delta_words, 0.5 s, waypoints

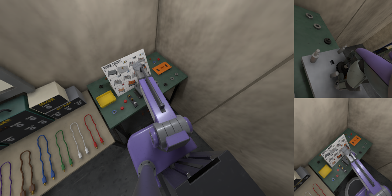R 32 757 587, 0 100 0, 92 0 -40, 15, tips 17 23 105, 17 73 106, 7 33 70, -8 29 64, -18 31 56. Base. Camera 826, 0 86 50, 100 0 0

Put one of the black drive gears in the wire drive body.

R right 11 up 32 away 4 open 10t499494502i499506500m500501509r500501507l501501506 B500500500
